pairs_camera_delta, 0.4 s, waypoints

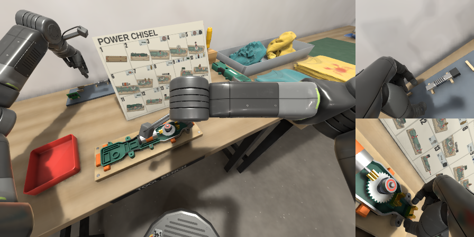R 33 7 430, 36 51 78, -41 -67 62, 18, tips 15 24 124, 15 70 125, 6 43 74, -10 41 66, -22 39 59. L -440 -220 579, 4 66 75, 43 66 -61, 21, tips 15 -21 124, 15 -72 126, 7 -44 74, -10 -40 66, -21 -39 60. Base. Head 11 37. Camera 374, -4 -66 -75

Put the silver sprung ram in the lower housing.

R: position x=+16 y=-27 z=-41 rotation rx=+0.0 ry=+0.5 rz=+1.6 grip=-1 thumb thumb_x=-1 thumb_y=+0 thumb_z=+0 index index_x=+0 index_y=+0 index_z=+0 middle middle_x=+0 middle_y=+0 middle_z=+0 ring ring_x=+0 ring_y=+0 ring_z=-1 little little_x=+0 little_y=+0 little_z=-1 | L: position x=+0 y=+0 z=+0 grip=+1 thumb thumb_x=+0 thumb_y=+0 thumb_z=+0 index index_x=+0 index_y=-1 index_z=-1 middle middle_x=+0 middle_y=+0 middle_z=+0 little little_x=+0 little_y=+0 little_z=+0 | base forward=+0 left=+0 turn_left=+0.0
